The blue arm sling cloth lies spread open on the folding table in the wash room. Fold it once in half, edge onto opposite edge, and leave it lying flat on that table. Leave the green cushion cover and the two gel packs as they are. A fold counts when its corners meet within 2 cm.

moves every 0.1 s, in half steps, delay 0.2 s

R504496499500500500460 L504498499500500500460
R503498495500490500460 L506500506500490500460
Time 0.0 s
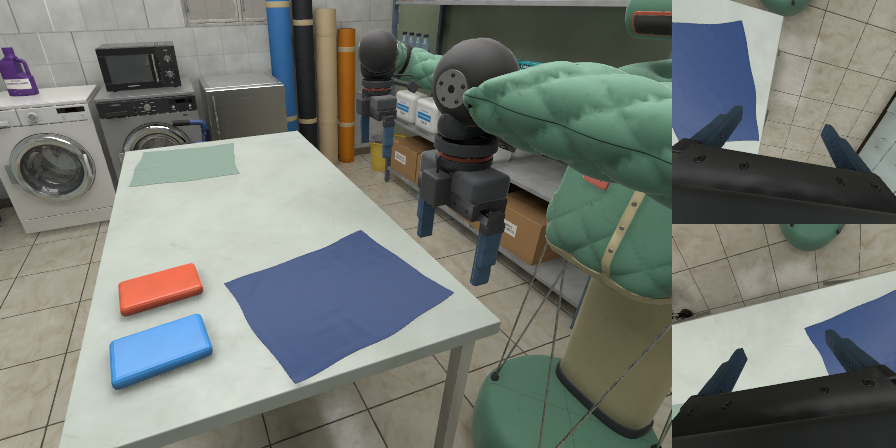C529 R523578484500600500536500407110e555542605 L537572361500600500536500407110e626536274

R499502492500476500460 L508502516500476500460
R497504486500466500460 L511504526500466500500
R497506484500464500460 L513506534500464500460
R496508482500464500467 L516510537500464500462
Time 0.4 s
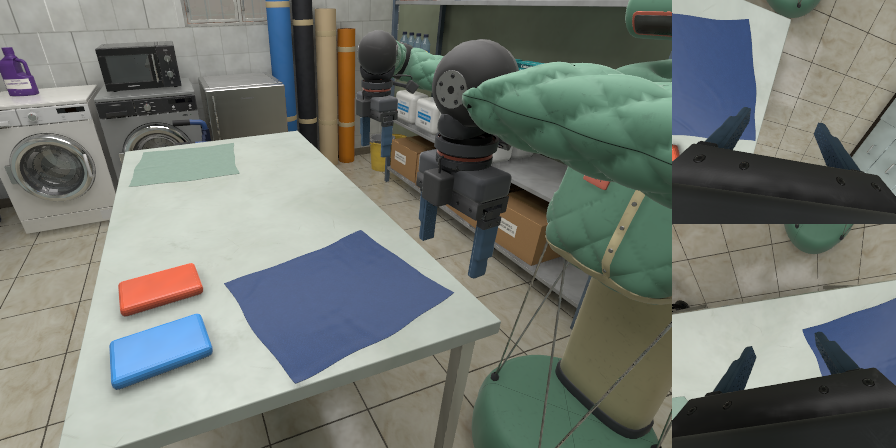C529 R522578483500600500550500413065e553542604 L538573365500600500550500413070e625535275

R496510480501464502500 L518512540501464502500e479494513
R497510478501464502500 L517514545501464502500e478488516
R496512476500462500500 L519516544500462500500
R495516479500464500500e480494477 L519520544500464500500
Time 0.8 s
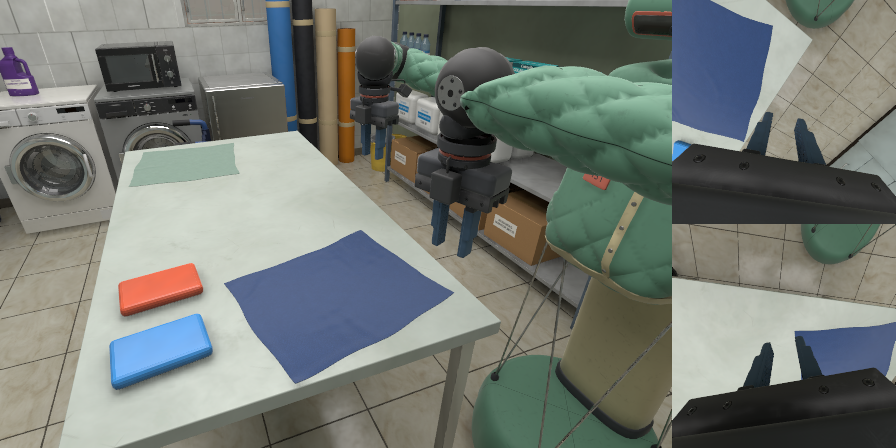C529 R521581479500600500572500430032e550542600 L541576374500600500572500430032e622532277

R494516477500464500500e478498478 L517520545500464500500
R495516479498464501500e480500477 L517522545502464499500
R495518479500462500500e478504478 L517524545503464501500
R496518480500464500500 L518526542501464502500
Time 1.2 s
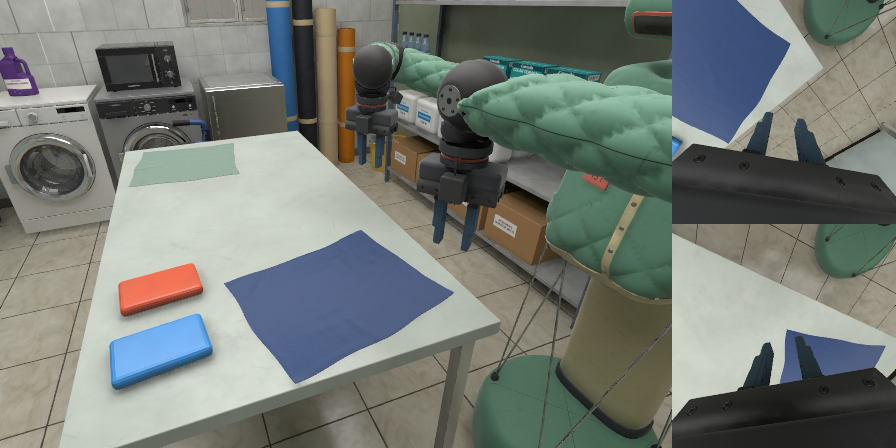C529 R519585474500600500588500453032e546541597 L544581384500600500588500453032e617530281

R497520478500464500500 L518526540500464500500
R496522480499464503500 L516526541500464500500
R496524480499464503500 L515530539500462500500
R498524482500464500500 L517532539500462500500
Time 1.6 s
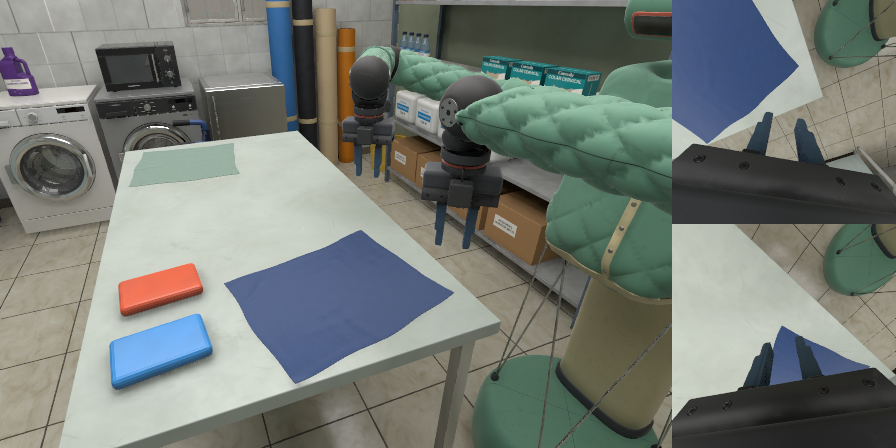C529 R517590470500600500598500478032e543543593 L547588393500600500598500478032e612530284

R498526482500464500500 L516532537503464501500e472500522
R496528482500464500500 L516534535503464501500
R497528484500464500500e483506480 L513536534500464500500
R497530486500464500500 L511536528500464500500
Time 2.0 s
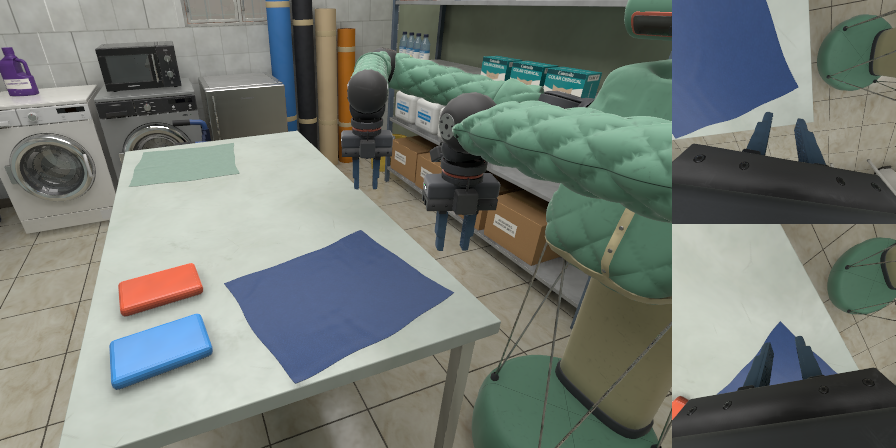C529 R516597466500600500600500506032e539545590 L550595401500600500600500506032e606529288

R498530488500464500500 L510534524500464500500
R501528489501464502500 L510532518500464500500
R501524491499464503500 L508528512500464500500
R503520495500464500500 L507524508501464502500
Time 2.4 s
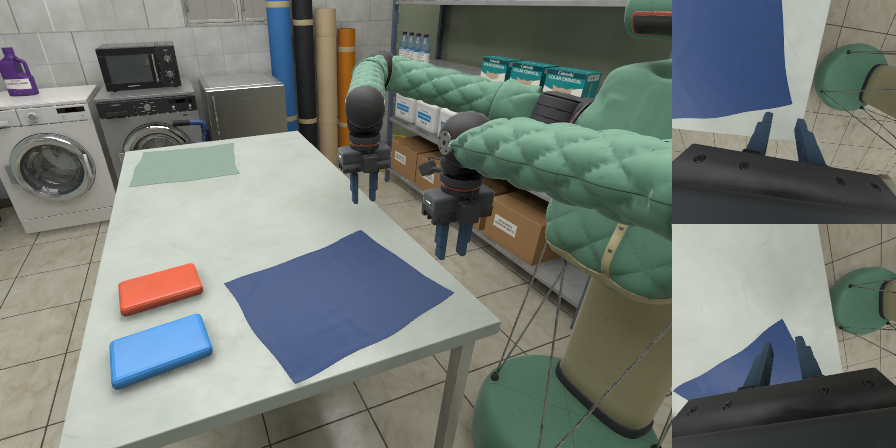C529 R515605464500600500593500536032e537547588 L552604407500600500593500536032e601530292

R501516497500464500500 L504518505501464502500
R501510497500474500500e494504494 L503512501500474500500e493504504
R502504499500488500500 L502504499500488500500
hold
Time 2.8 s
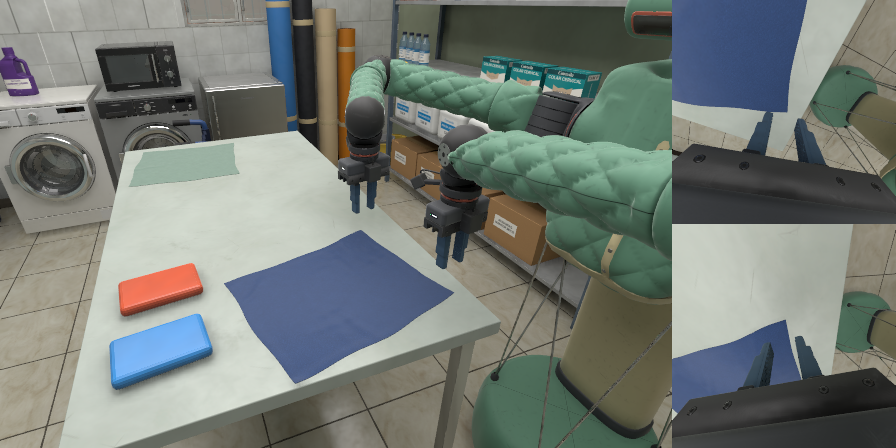C529 R515608463500600500584500555032e536549587 L553608408500600500583500555032e600531293

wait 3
R504496499
R506494498 L506496498
hold
hold
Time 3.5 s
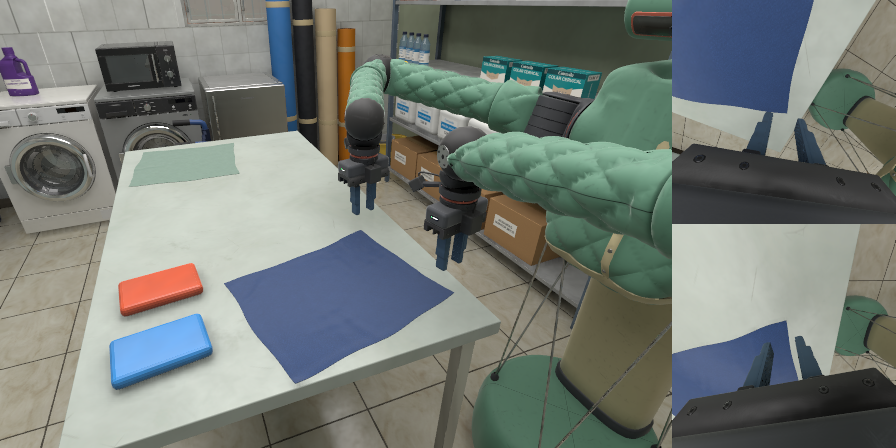C529 R515608463500600500583500556032e536549587 L553608408500600500583500556032e600530293

hold
R502520499 L500520500
R499544498 L499544498
R499558498500498500500 L499558498
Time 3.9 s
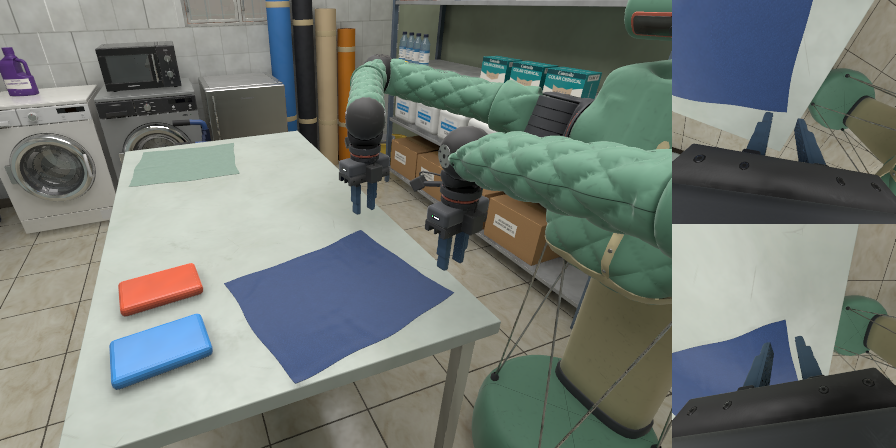C529 R515610463500600500583500556032e536549587 L553610408500600500583500556032e600531293

R499558498 L499558498
R502546499e493516492 L502548499e486528503
R504530499 L504530499
R504512499 L504514499
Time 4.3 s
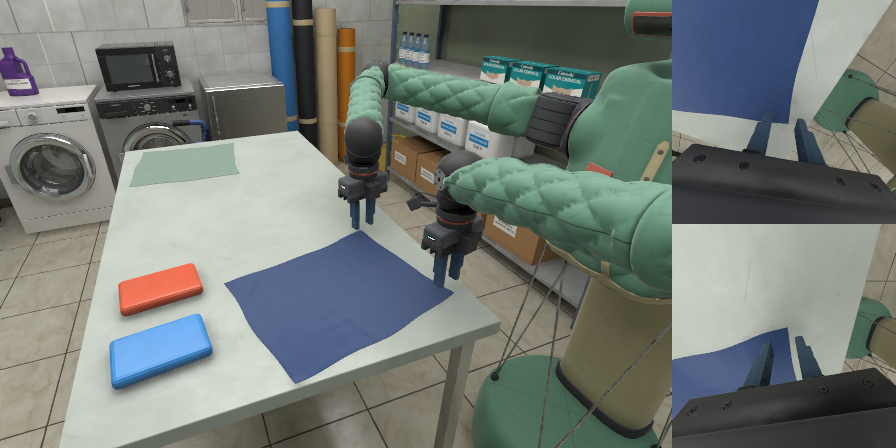C529 R515623463501600500582499557032e535554587 L552622408500600500583500556032e597538293

hold
L502502499
hold
R502500499500500500493 L502502499502500499493
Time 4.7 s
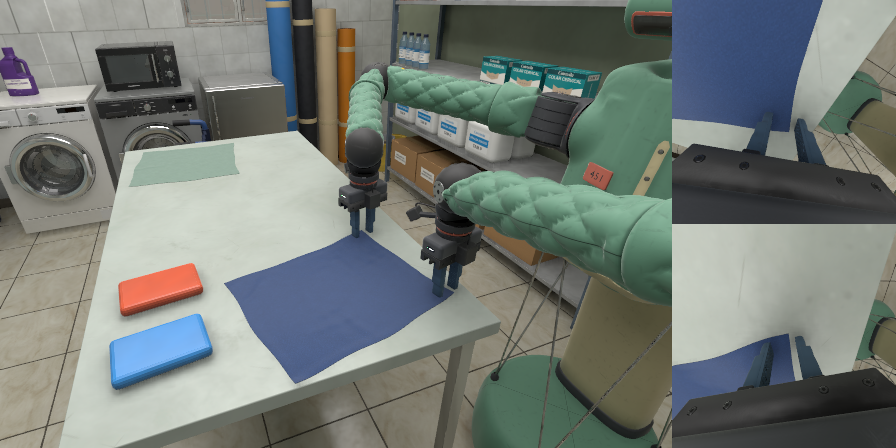C529 R515624463500600500582500557032e535554587 L552624407500600499583501556032e596539294

hold
hold
R502500499500500500493 L504502499500500500493
hold
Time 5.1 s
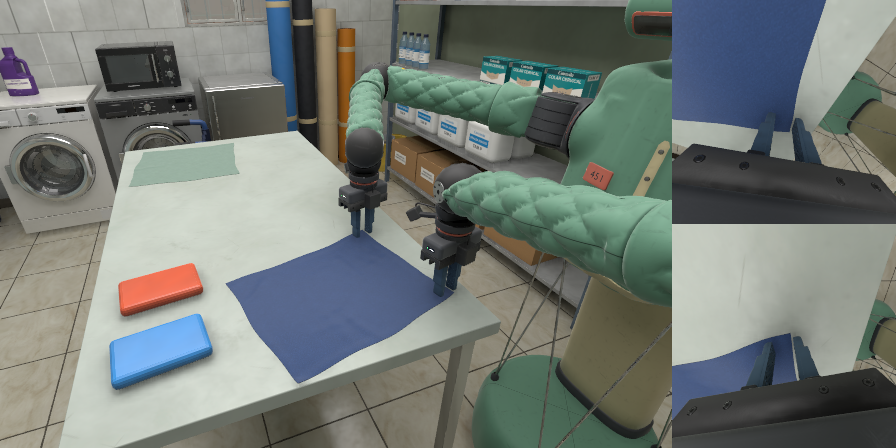C529 R515624463500600500582501557025e535554587 L552624407500600500583500556026e597539293

R504500499502500499493 L504502501502500499493
hold
R502500499499500498495 L502502499500500500496
hold
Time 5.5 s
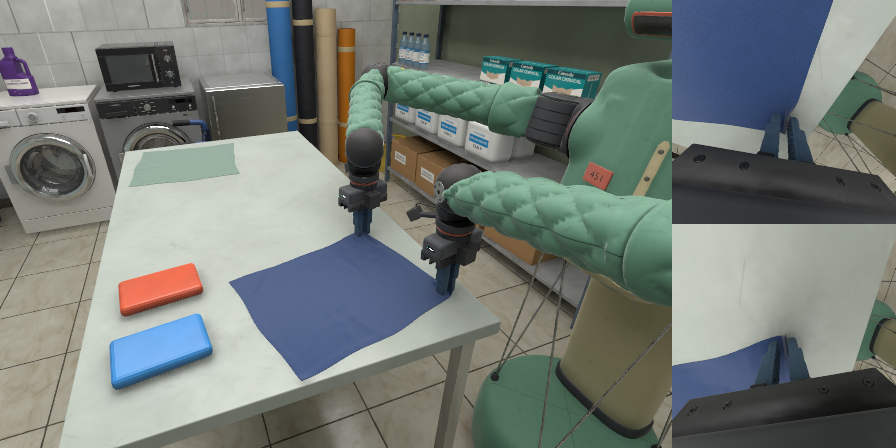C529 R515624463500600500582500557007e535554586 L552624407500600500583500556007e597539293

R503500501500500500497 L502502499500500500497
hold
hold
hold
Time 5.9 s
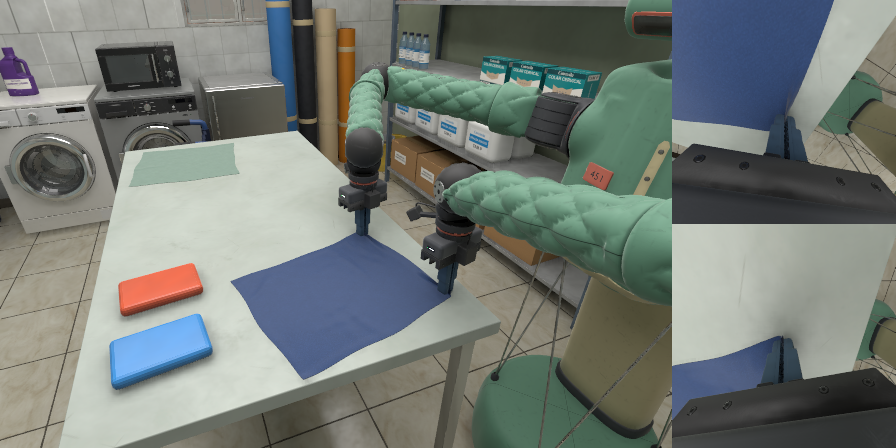C529 R515624463500600500582501557003e535555587 L552624407500600499583501556003e597539294

R504500499500500500497 L502502499502500499497
hold
hold
R496478495502500499504 L496480495500500500504
R488454489 L488456489
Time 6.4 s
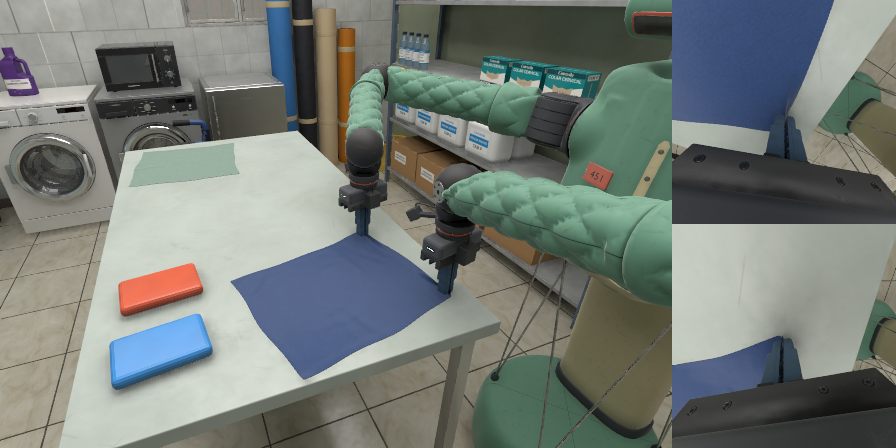C529 R515624463499600499582501557003e535555587 L552624408500600500583500556003e597539293

R476430479 L476432479500498500500
R465418472e480466467 L467422471e517470494
R453416461e474462454 L454420465e517470494
R443428456e470470447 L446430459e513480496
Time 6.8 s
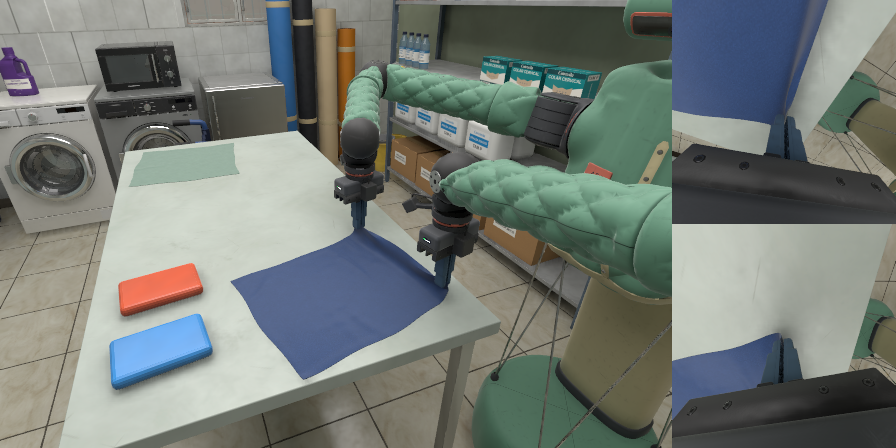C529 R509611459500600500582500557003e533549583 L547612404500600500582500557003e601533292

R435442450500498500500e464478438 L435442452e509490497
R427452446e463482432 L430454448500498500500e505498496
R421466442e462486424 L424468443e497506499
R421480440e461492422 L423480441e492510503
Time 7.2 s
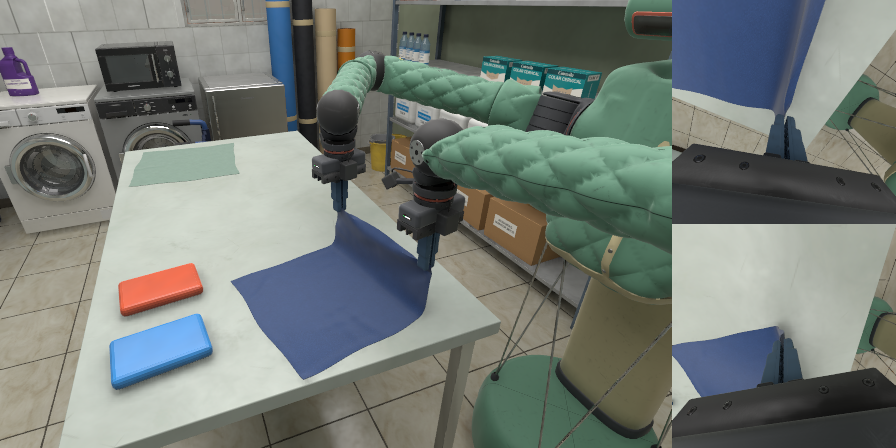C529 R497600450501600500582500557003e526543571 L535600395500600500582500557003e604529290

R423494439e463500420 L423494441
R421504440e464504417 L424504443
R421518440499498503500e463516415 L424516443499498503500
R421528442e464520413 L426526443
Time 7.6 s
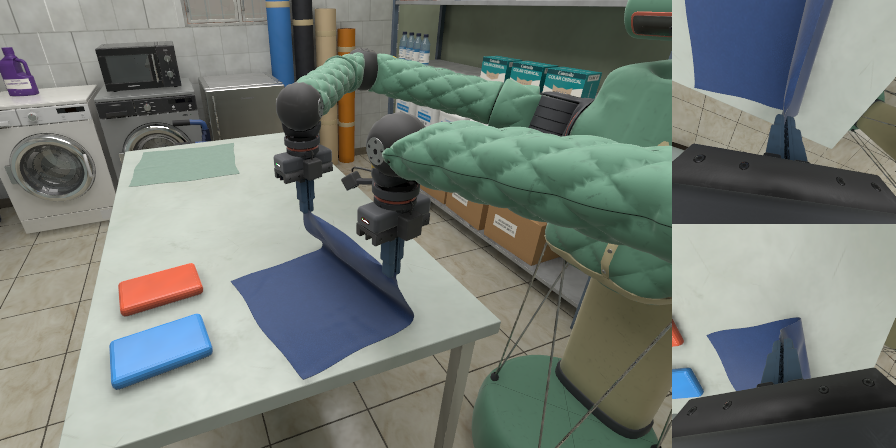C529 R479597438501600500582499557003e519541555 L517597383501600500582499557003e603531291

R427540444e470522415 L431538445
R432548449 L435544450
R446548457501498502500 L448546458
R460542469 L463538470
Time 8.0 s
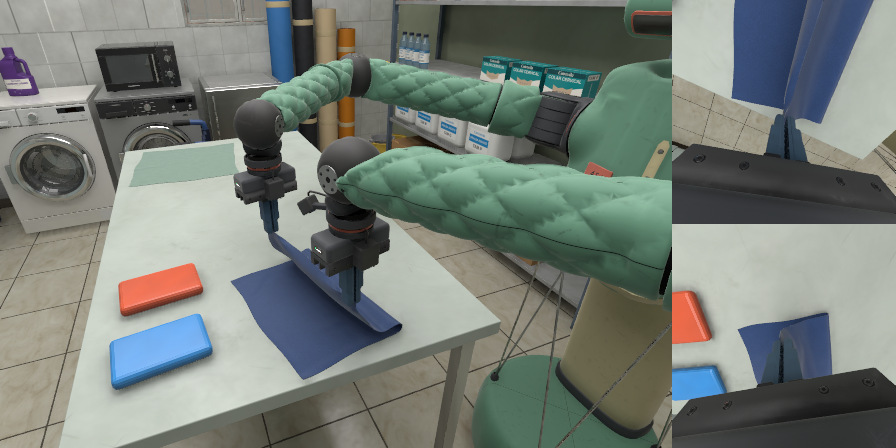C529 R462604426501600500581500558003e513545540 L501604371500600500581500558003e599537292

R482524485 L482522485
R499506496 L497504497500498500500
hold
hold
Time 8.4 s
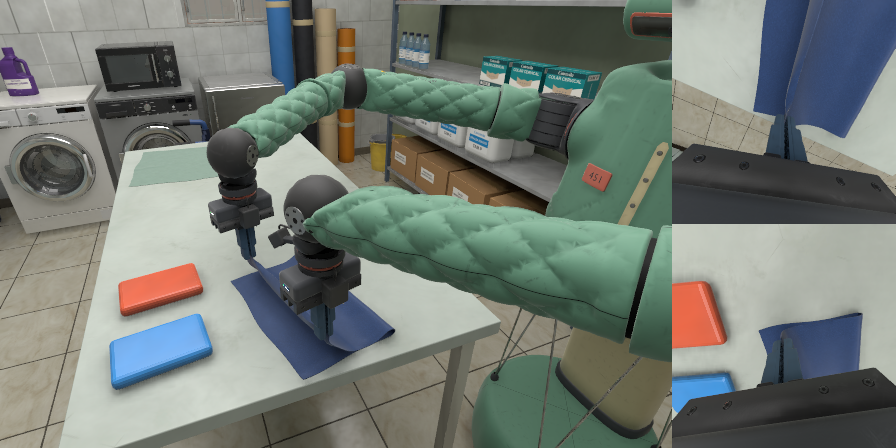C529 R454612420500600500581500559003e511548534 L493611366500600500581500558003e597541293

hold
R489510491 L490510491
R479522482 L479522482
R473532477 L473534477
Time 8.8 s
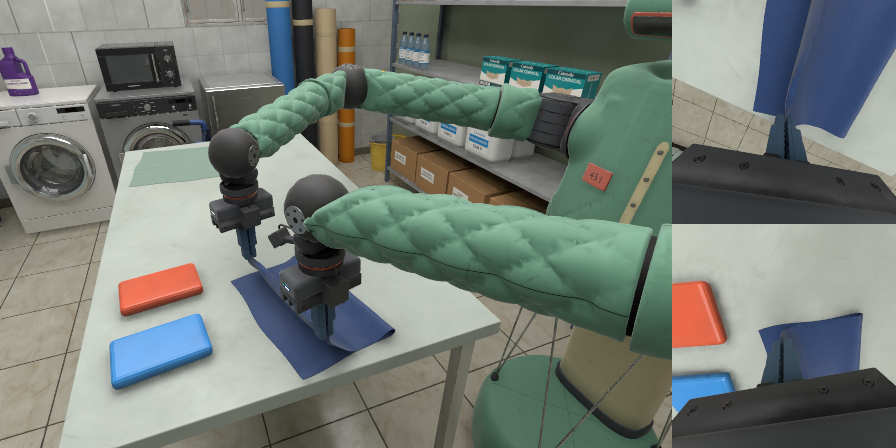C529 R453612420500600500581500559003e511549533 L493612365500600500581500559003e596541293

R474536479e487526449 L473536477
R480532484e492520456 L480530484
R488520489 L489522491e483522512
R496510495 L496512495
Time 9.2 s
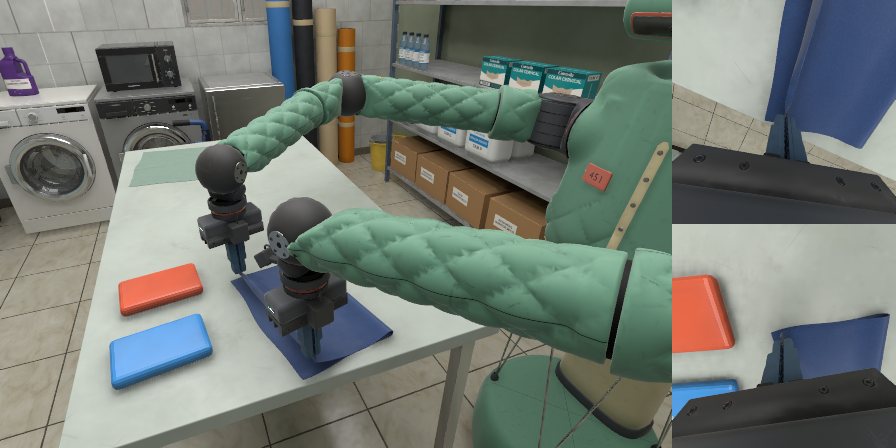C529 R448619416501600500581499559003e509552526 L487619361501600500581499559003e594546294

hold
L504500501
hold
R502498499
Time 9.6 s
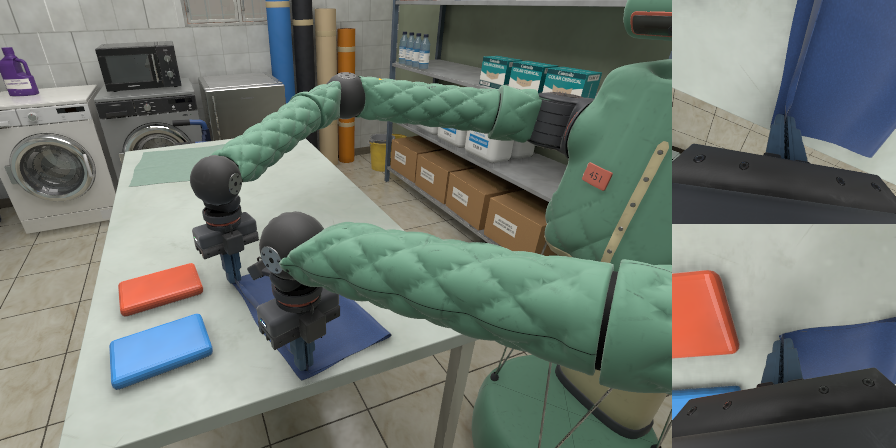C529 R447622415500600500581500559003e509552525 L486622361500600500581500559003e593546295

hold
R503496501500500500540 L502496499500500500540
R504496501500500500540 L502496499500500500540
R504496499500500500540 L502496499500500500540
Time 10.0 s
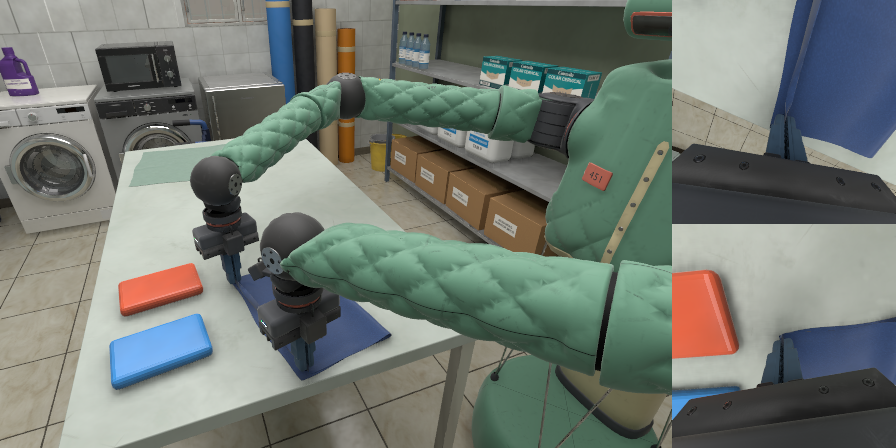C529 R446622415500600500581500559003e509552525 L486622361500600500581500559003e593546295

R502496499500500500540 L503498501500500500540
R502496499500500500525 L503498501501500502525
hold
L504496499500500500500
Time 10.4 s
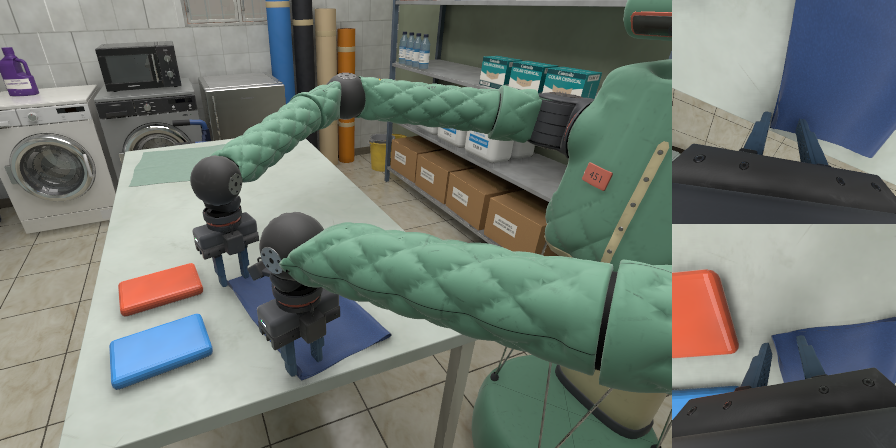C529 R447622415500600500581500559044e509552525 L486622361500600500581500559051e593546295

hold
R503484501 L502484499
R503462501 L502462499
R505436503 L505436503
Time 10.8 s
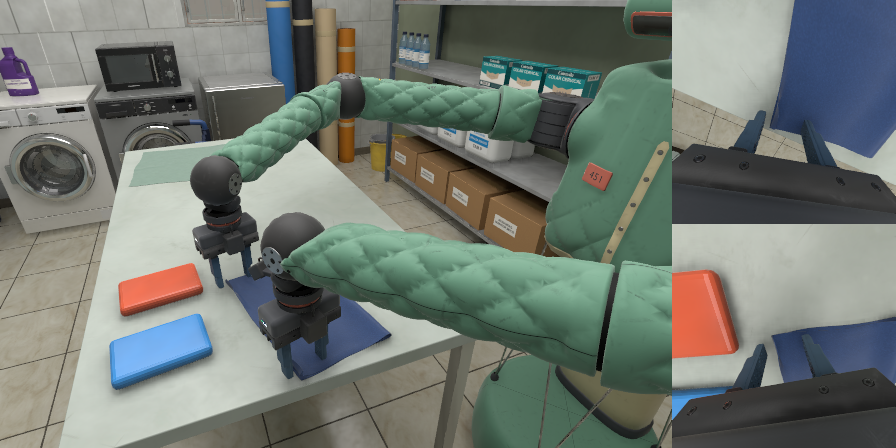C529 R447622415500600500581500559050e509552525 L486622361500600500581500559051e594546294

R509416503 L508416506
R513406506e503470489 L511406507
R513404508e503468489 L515406508
R516410509e504470492 L516412509
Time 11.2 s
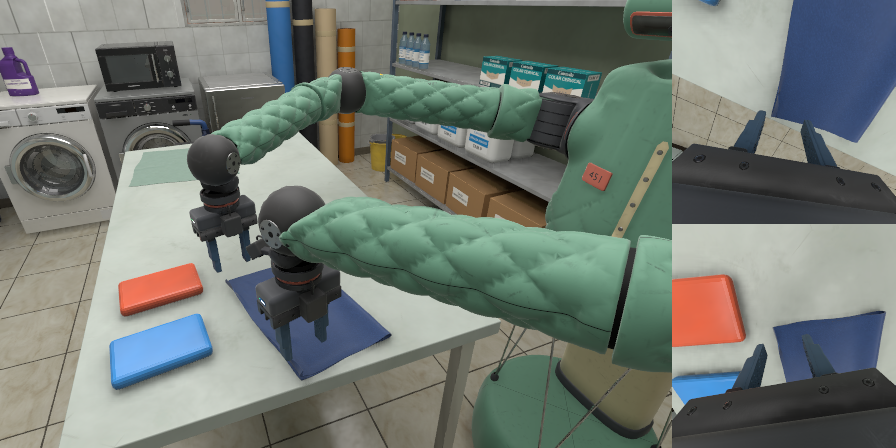C529 R448608415500600500581500559050e510545527 L487607361500600500581500559051e595539294

R516426509e504476492 L516426509
R511452509 L513450506
R506476504 L508476504
L503492501
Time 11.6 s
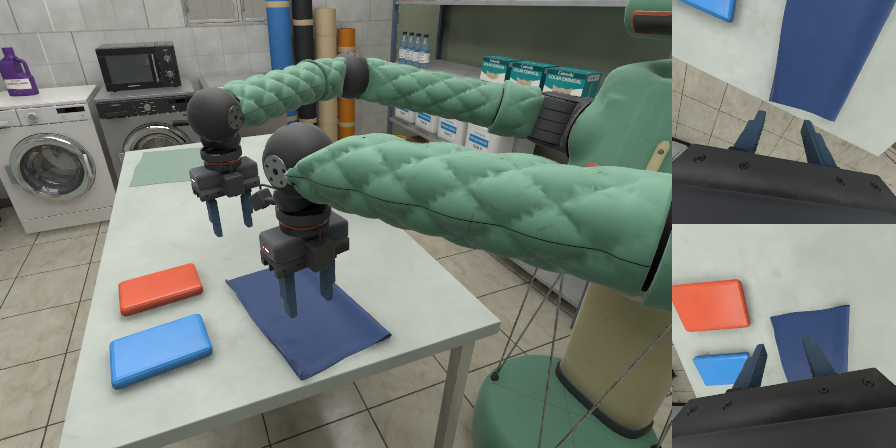C529 R451590418500600500581500559050e512538529 L490590363500600500581500559051e598532295

hold
R504496499
hold
hold
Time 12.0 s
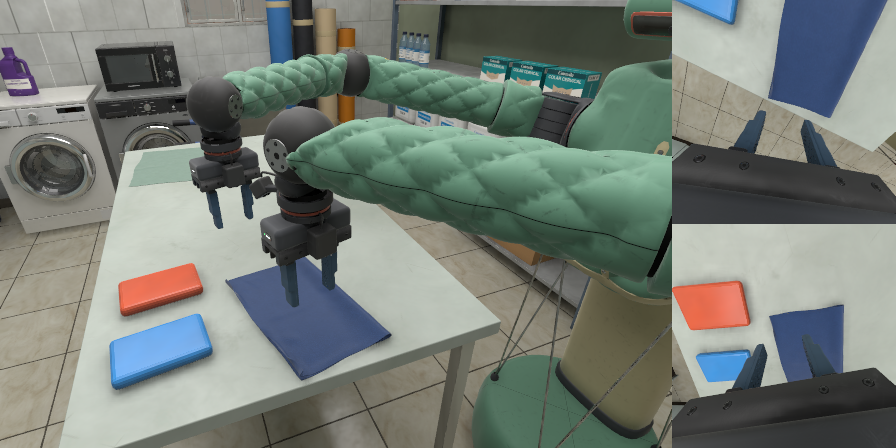C529 R450590418500600500581500559050e512538529 L490589363500600500581500559051e598531295

R504494501 L504496501
hold
hold
hold
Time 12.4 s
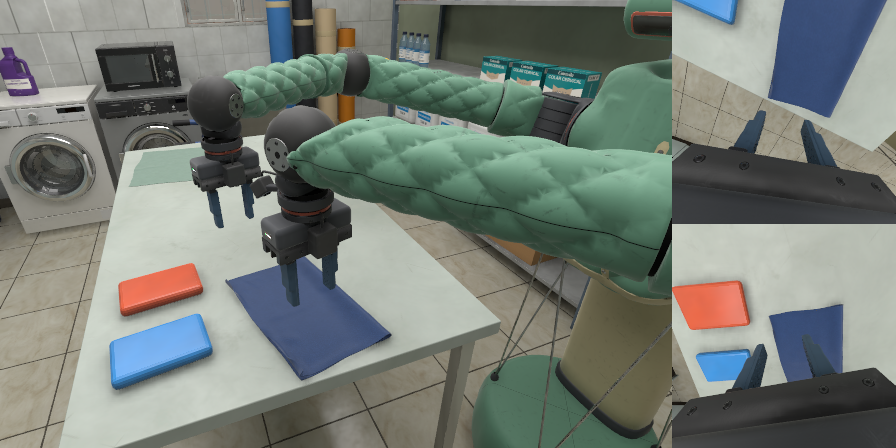C529 R451589418500600500581500559050e512538530 L490589364500600500581500559051e598531295

hold
hold
hold
hold
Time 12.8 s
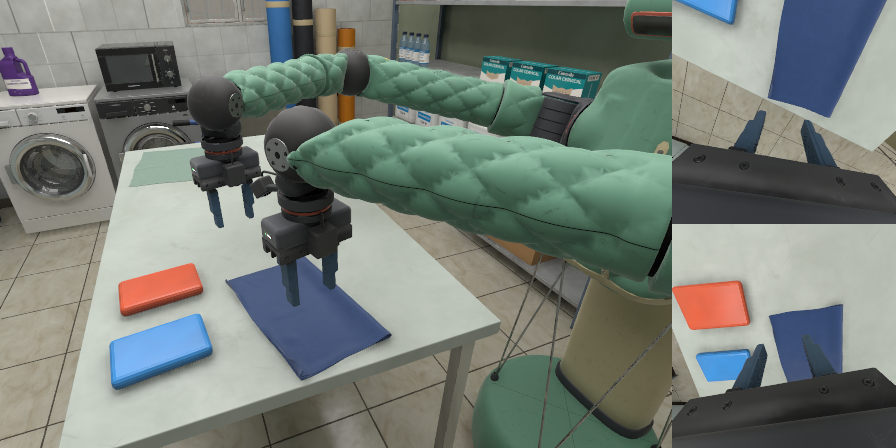C529 R451589418500600500581500559050e512538530 L490589364500600500581500559051e598531295

hold
hold
hold
hold
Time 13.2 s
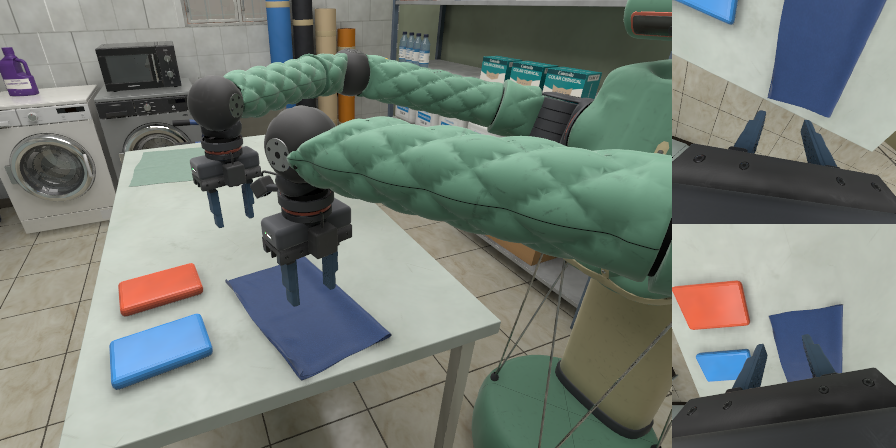C529 R451589418500600500581500559050e512538530 L490589364500600500581500559051e598531295

done
